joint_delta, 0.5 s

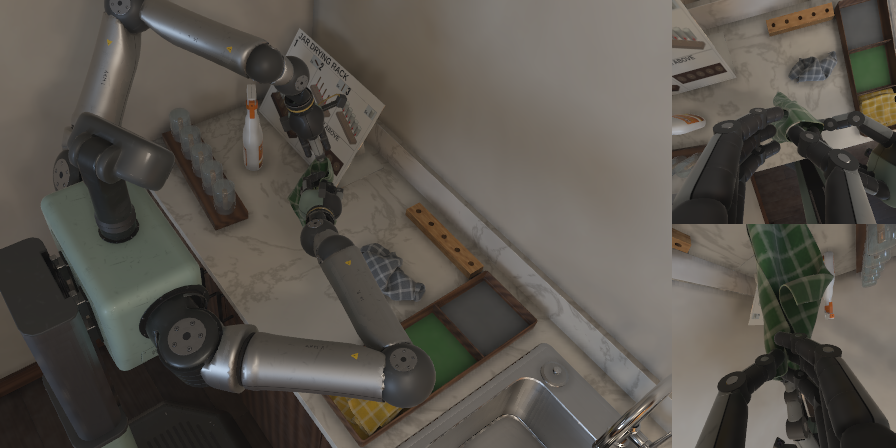R joints 106 51 -104 135 -18 -26 18, 519 29 1236, 56 75 -34, -80 60 1, 0, tips 0 -8 146, 23 -1 145, 0 10 149, -23 0 145. L joints 148 22 -122 105 -59 34 -116, 544 80 1287, 29 -10 -95, -33 -94 0, 13, tips 0 14 144, 23 -10 146, 0 -17 146, -23 -10 146. Torso joints 809. Base. Camera -118 -777 2320, 42 49 -76, 81 -58 8

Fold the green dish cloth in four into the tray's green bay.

R500500500500500500500499t500510496i500500500m500489496r500499500 L504506497502498503494519t500511501i500486501m500492500r500486501 B500500500
